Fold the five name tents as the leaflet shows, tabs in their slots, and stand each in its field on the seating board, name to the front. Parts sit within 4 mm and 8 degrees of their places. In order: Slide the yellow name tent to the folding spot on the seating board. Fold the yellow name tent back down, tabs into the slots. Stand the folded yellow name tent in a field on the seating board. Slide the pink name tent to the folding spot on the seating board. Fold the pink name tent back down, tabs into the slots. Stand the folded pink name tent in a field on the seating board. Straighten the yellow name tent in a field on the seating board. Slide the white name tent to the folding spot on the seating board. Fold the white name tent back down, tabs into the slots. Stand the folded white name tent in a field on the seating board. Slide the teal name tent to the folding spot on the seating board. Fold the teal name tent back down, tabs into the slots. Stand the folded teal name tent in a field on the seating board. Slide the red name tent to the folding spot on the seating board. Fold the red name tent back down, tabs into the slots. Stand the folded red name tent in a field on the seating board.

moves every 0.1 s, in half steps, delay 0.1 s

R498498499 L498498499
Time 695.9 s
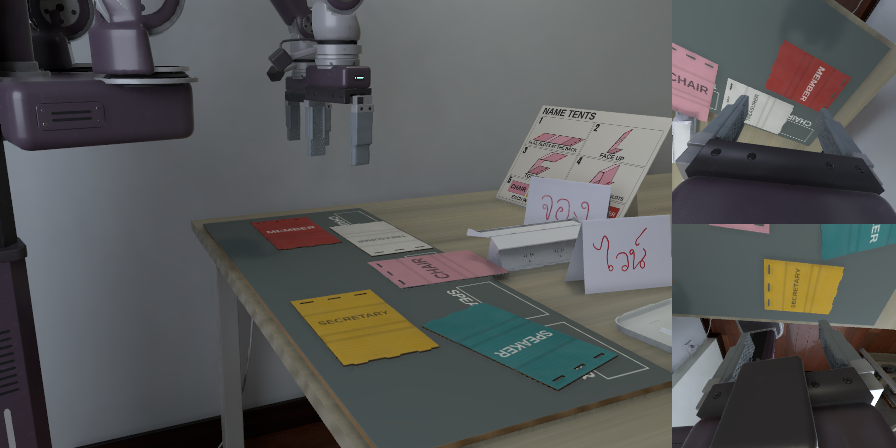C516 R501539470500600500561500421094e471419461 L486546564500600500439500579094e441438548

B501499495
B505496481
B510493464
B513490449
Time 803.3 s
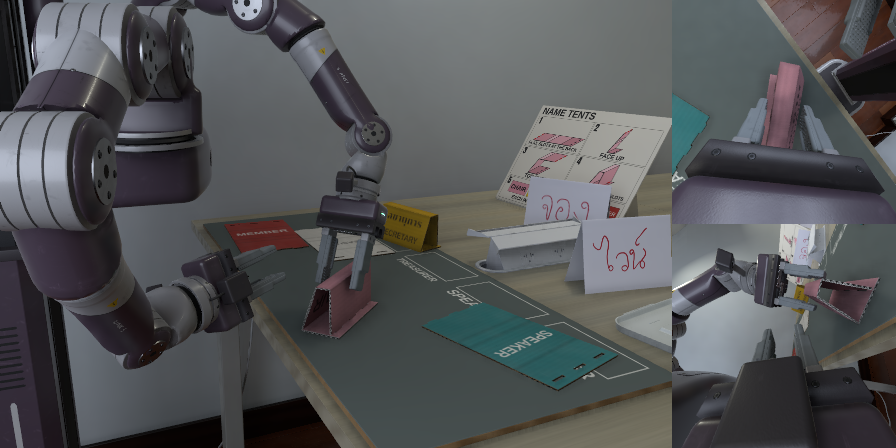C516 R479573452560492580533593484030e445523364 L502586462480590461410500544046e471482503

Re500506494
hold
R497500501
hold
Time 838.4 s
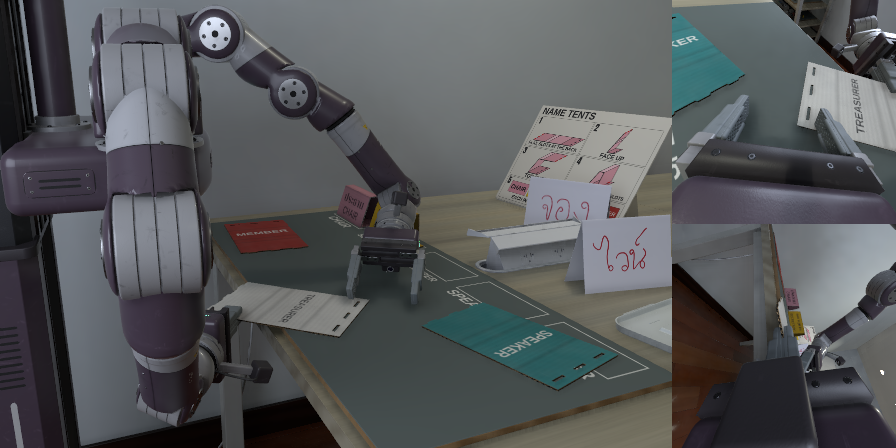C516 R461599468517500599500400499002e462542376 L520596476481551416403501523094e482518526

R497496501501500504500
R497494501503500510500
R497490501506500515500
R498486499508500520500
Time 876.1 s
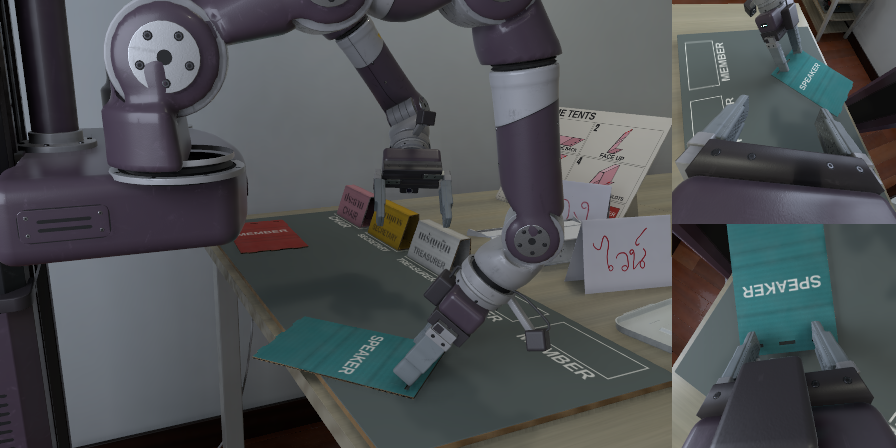C516 R524597425448582523539499592076e536483409 L532565477497565424400498502094e487478506

R474500502499492502500
R480500502499494502500
R485502499
R492502499498498499500
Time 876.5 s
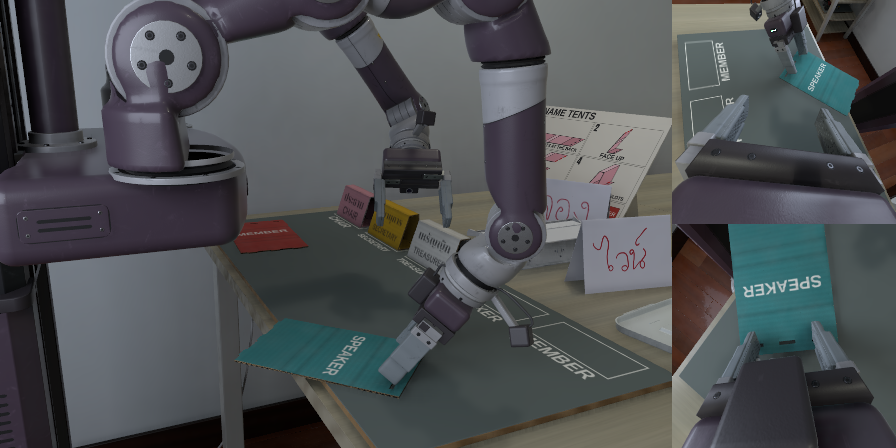C516 R520597425446582520534500594076e536482411 L532565477497565424400498502094e487478506

hold
hold
R496488499
R496474499
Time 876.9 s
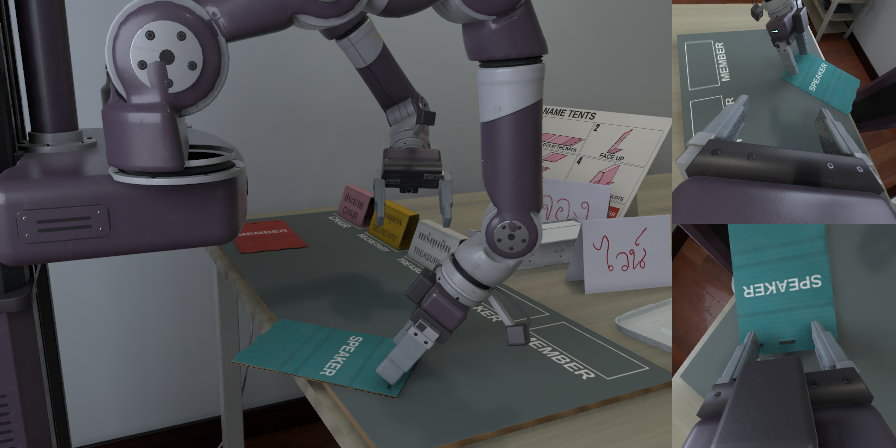C516 R520597425447582519534500594076e535482411 L532565477497565424400498502094e487478506

R496454499503500499500
R494444498506502496460
R486450493516504491460
R477462486524506485460
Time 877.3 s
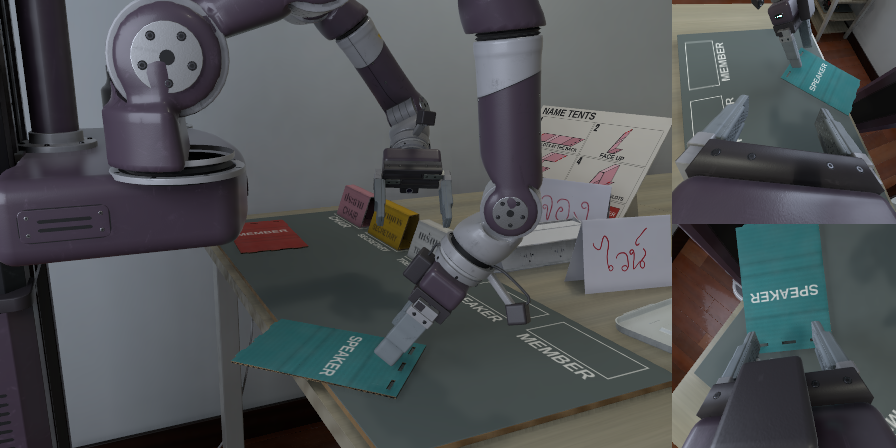C516 R519589425448583521534498594075e533474410 L532565477497565424400498502094e487478506

R473472480529508483487 L498502493
R473478480529508483500 L501504485498502499500
R472480482529508483500 L501508479498504499500
R472478482530506481500 L503510473496506499500
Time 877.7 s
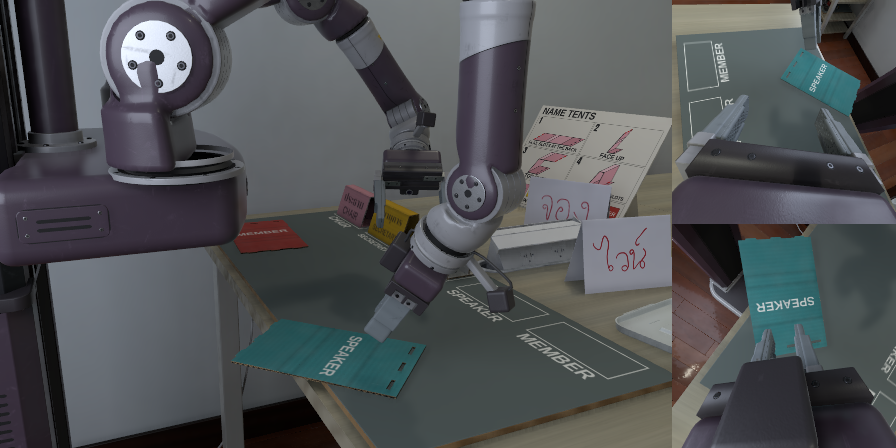C516 R513582421462582542538472588031e528465394 L532566475497564424400499503094e488479504

R472476482530506481500 L504512465496506499500
R472478484527508482500 L506512458494508500500
R472478484527508482500 L506510458494508500500
R474478485530506481500 L506510458494508498500
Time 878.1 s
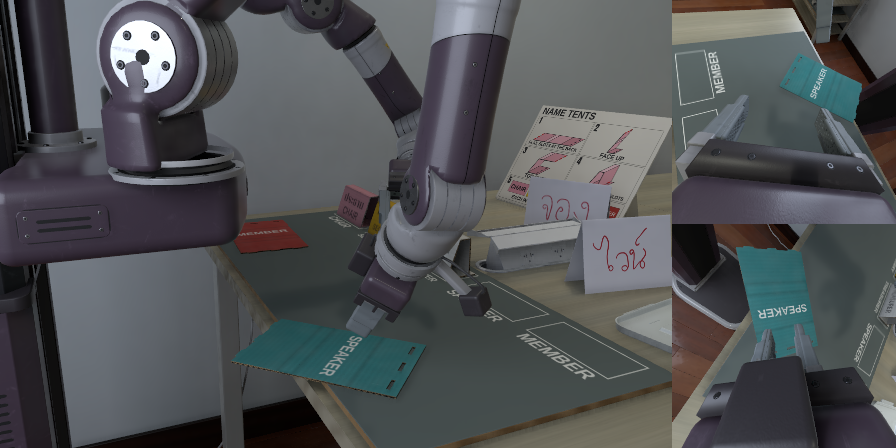C516 R508578418474576559537451579031e524465383 L533568469493562422400499508094e491482502

R472478488530506481500 L506510458494506498500
R471480492529508483500 L504510457494506498500
R468490500529508483500 L504512459494508498500
R464500507530508481500 L504514459494508498500
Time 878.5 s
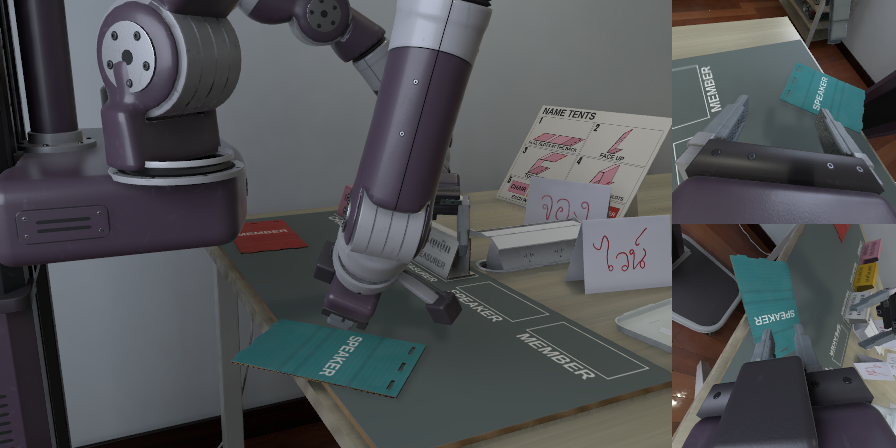C516 R503574415488564576533431564031e517468366 L535571459489559420401500514094e494487497

R461504510528508480500 L504514457494508500500
R458504511527506482500 L504512459494508500500
R458502511529506483500 L506512460494506498500
R458502511529508483500 L507512460494506498500
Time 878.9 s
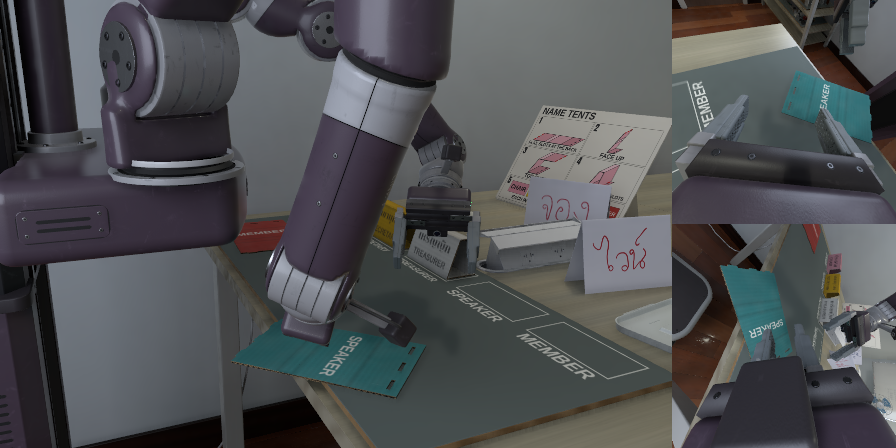C516 R495574416501547588525414545031e509481351 L536574450483556419402500520094e497493492

R458502511527508482500 L507514462494508498500
R458504511527506482500 L505516466494506498500
R456504512527506482500 L502524469496504499500
R456504510527506482500 L496530473496502499500
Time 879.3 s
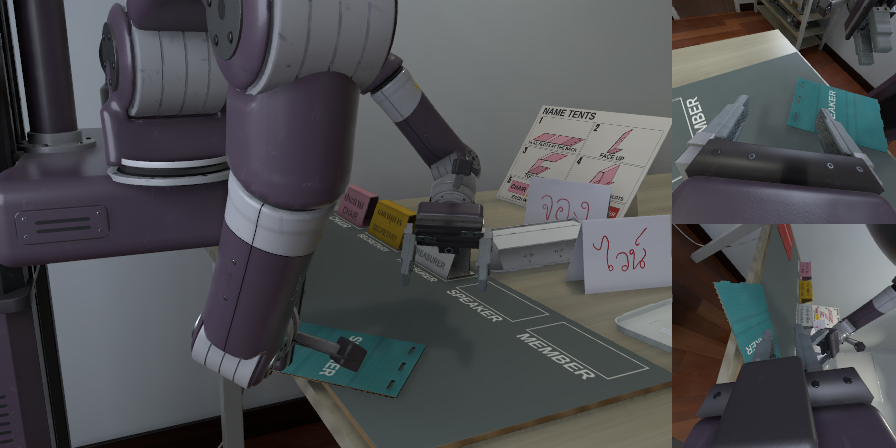C516 R486575419513523596513403521031e487503334 L538578441479552417403502526094e500502487

R461502510525506483500 L495530479
R466502507519504488500 L495528484
R475502506513502492500 L498520489
R482502504510500495500 L498512493
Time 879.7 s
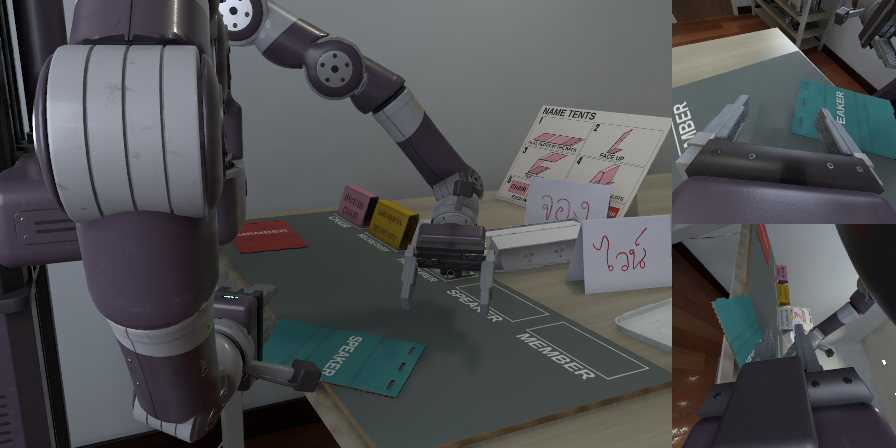C516 R479575420520505598502400505031e472513330 L537584436478551417404503527094e500507485

R489500501505498498500 L497506497500500500500
R496500501
L497498501
R497500501
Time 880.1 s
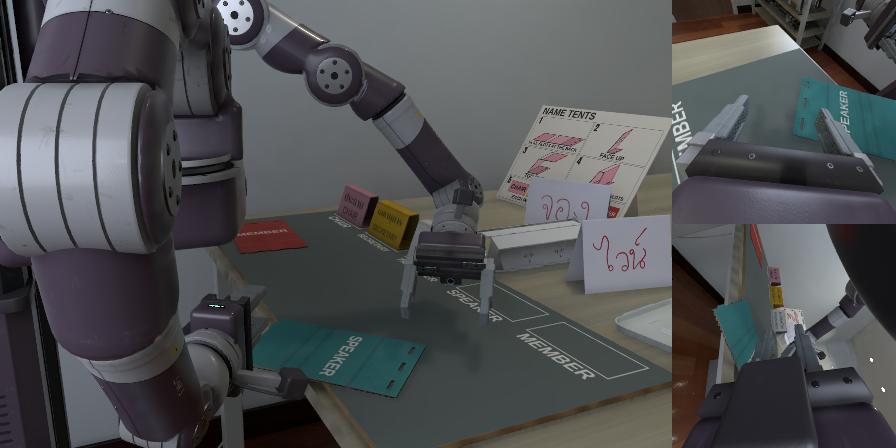C516 R477576421521500598500400500031e468517329 L537586435478551417404503527094e500509484

hold
R496506499 L497504501
R496516499 L497510501
R498526499 L497518501
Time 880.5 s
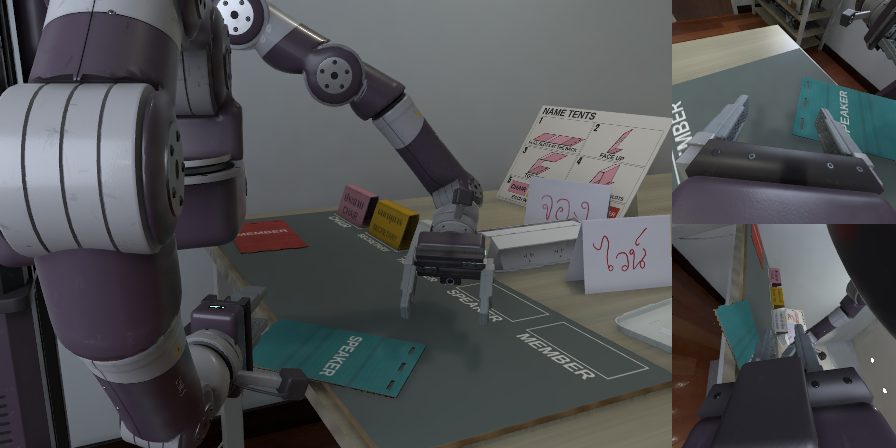C516 R476577420520500598500400500031e467518329 L537587435478551417404503527094e500510484

R500532500 L497522501
R500544500 L496524499
R498556499 L496524499
R497560501 L496520501
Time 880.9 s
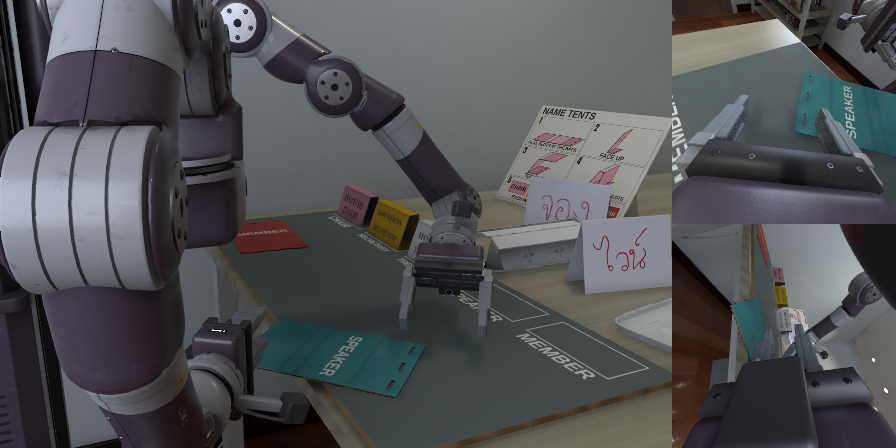C516 R477584420520500598500400500031e468524331 L537591435478551417404503527094e500513484

R497558503 L497514501500498500500
R499554515 L499508502
R502544524498500499488 L499506504
R505524534 L499504504
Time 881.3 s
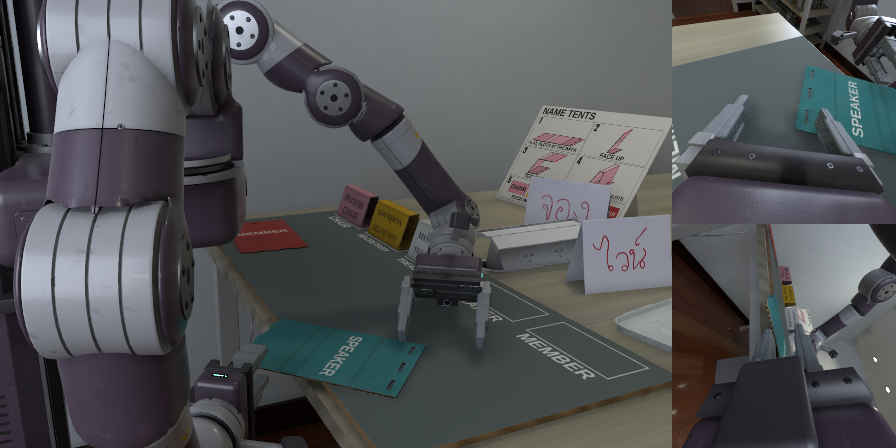C516 R476596421520500598500400500031e467535334 L536595435479551417404503526094e500517484

R507506536 L499502502
R504500531 L500502500
R500498523 L500504500
R500498513
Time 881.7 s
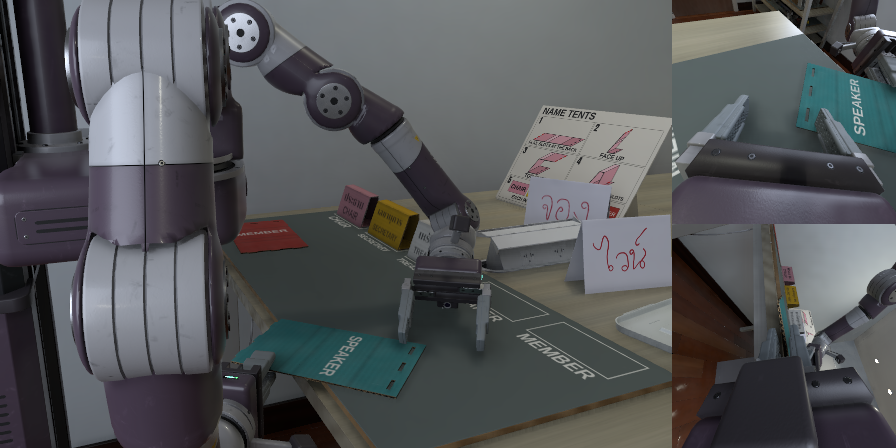C516 R478600429520500598500400500019e473540339 L537596435479551417404503526094e500518484

hold
L497502501
L497502501501500498500
hold
hold
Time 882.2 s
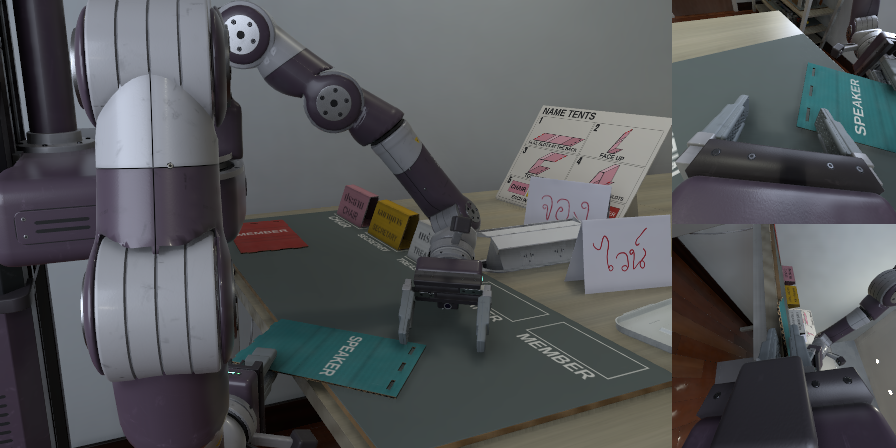C516 R478600429520500598500400500019e473540339 L537596435479551417404502526094e500518484

hold
hold
R501500503
hold
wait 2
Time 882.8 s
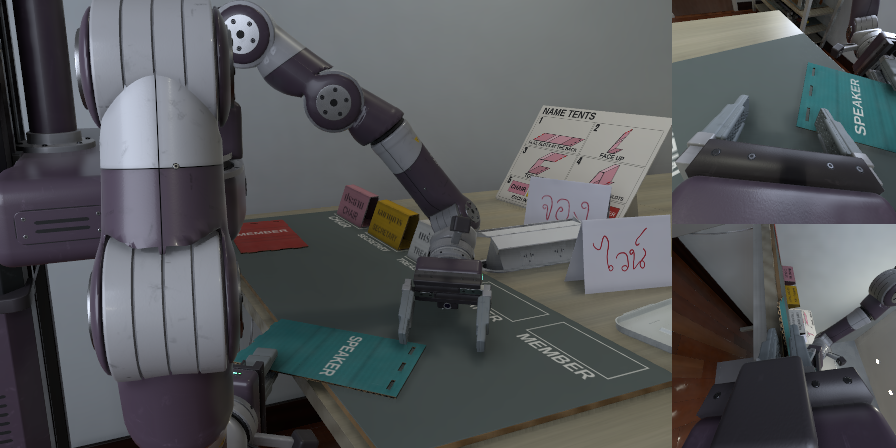C516 R478600430520500598500400500019e474540339 L537596435479551417404502526094e500518484

R497498501500500500491
R497496501500500500482
hold
hold
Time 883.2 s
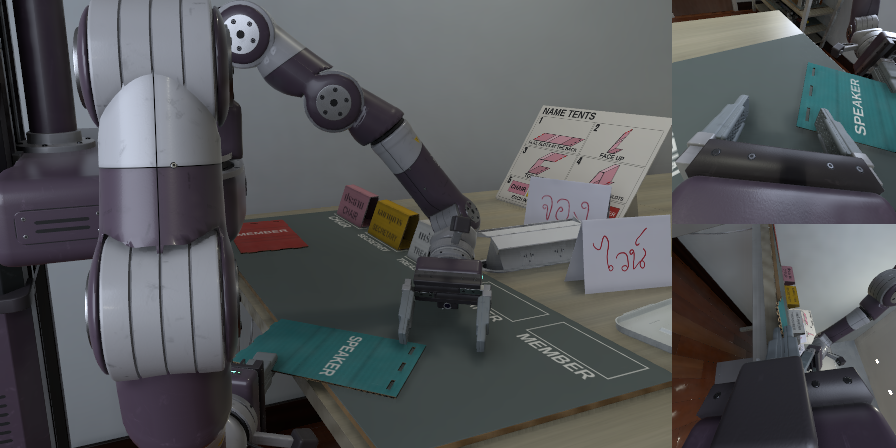C516 R478599430520500598500400500002e473540339 L537596435479551417404502526094e500518484

hold
R498498499501500504500
R498494499503500510500
R498490499506500515500
R497486501508500520500
R498482499510500525500
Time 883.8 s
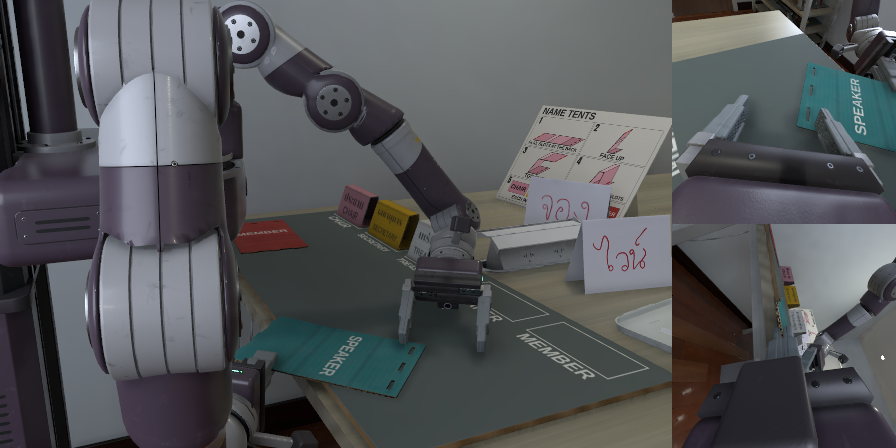C516 R478598430520499598506400498002e474540339 L537596435479551417404502526094e500518484

R500478500513500530500
R500478500512500532500
R501480498512500532500
R503480499514500532500
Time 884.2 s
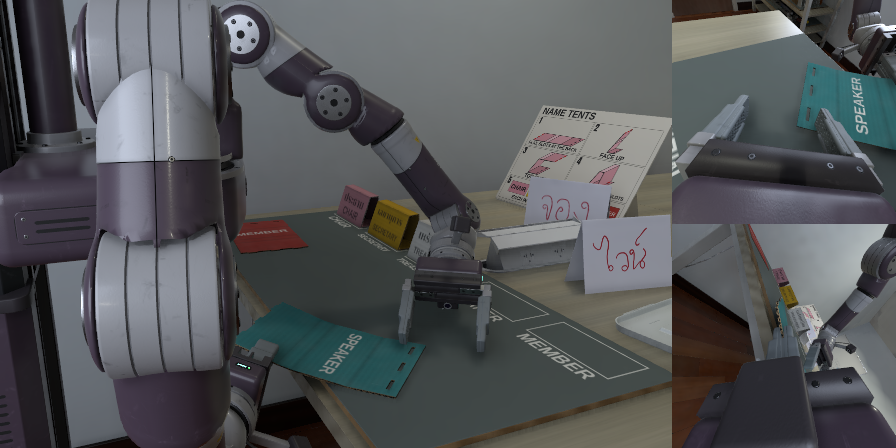C516 R479594429521495598527404489002e473539338 L537596435479551417404502526094e500518484

R503480499514500532500
R505478498512500532500
R507478498512500532500
R507480498515500531500
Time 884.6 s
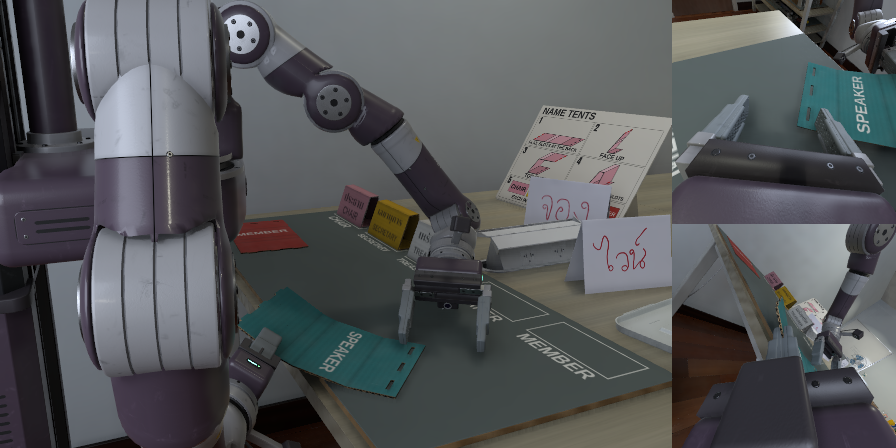C516 R480590429522490597551416480002e474537337 L537596435479551417404502526094e500518484

R507482498514502532500
R509482499512502532500
R510482497512500532500
R511482498514500532500
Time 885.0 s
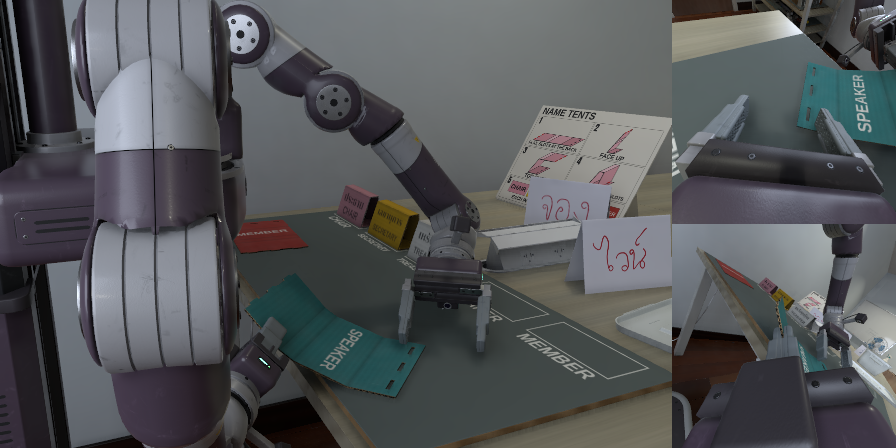C516 R481586428525487596567431473002e474537336 L537596435479551417404502526094e500518484

R512482496514500532500
R514480496512500532500
R515478494512502532500
R516478495514502532500
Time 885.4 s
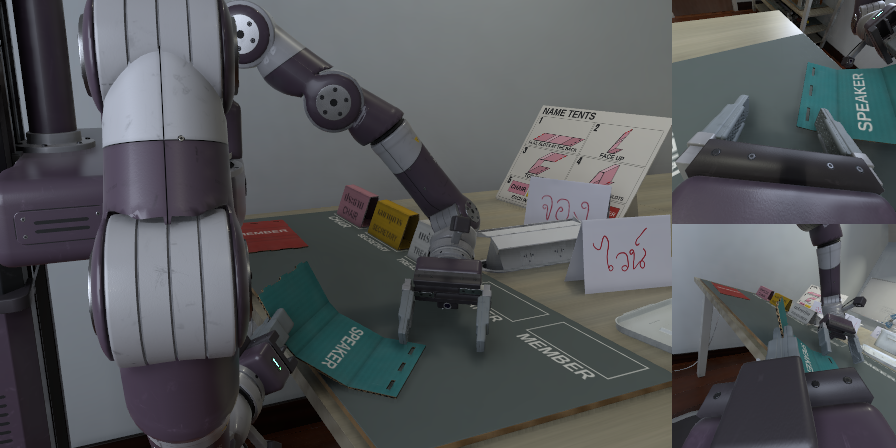C516 R484582427529484594582454467002e476534335 L537596435479551417404502526094e500518484

R517478493514502532500
R517480493512500532500
R519482494512500532500
R521482495514502532500
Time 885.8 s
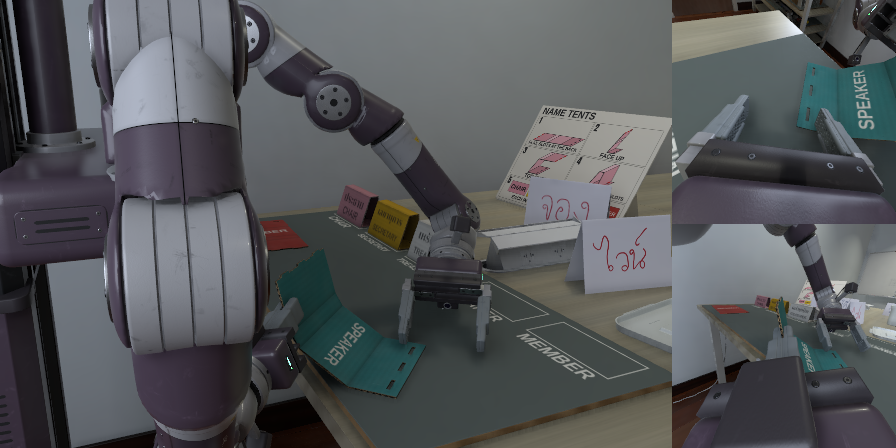C516 R488578425533482593590478463002e480532334 L537596435479551417404502526094e500518484

R522484493514502532500
R522484491512500532500
R523484489512500532500
R525484490514502532500
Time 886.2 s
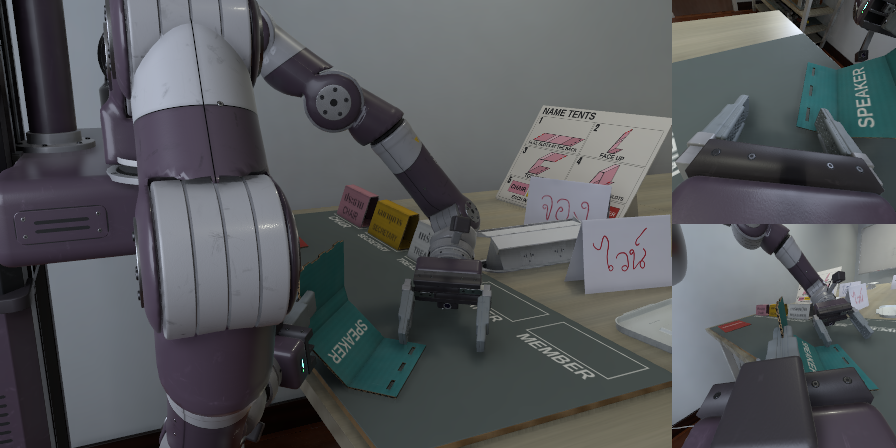C516 R493575424537481591593501462002e484530334 L537596435479551417404502526094e500518484

R525484490514502532500
R527486488512500532500
R527490488512500532500
R527492488514502532500
